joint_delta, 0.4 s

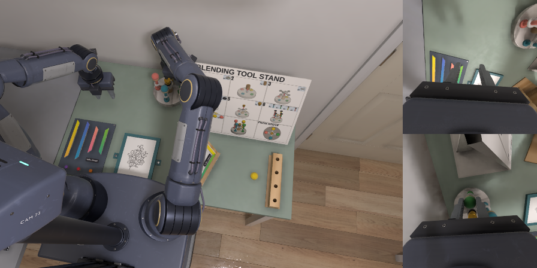R joints -9 62 17 61 -44 76 131, 595 -85 128, -1 -17 -99, -100 7 0, 28. L joints -16 30 -8 103 -20 52 32, 452 167 168, 0 0 -100, 19 -98 0, 44. Torso joints 542. Base. Camera -9 -276 1105, 36 6 -93, 17 -99 0

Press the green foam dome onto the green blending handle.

R503508496500498491499492 L501502500497501501499500 B500500500
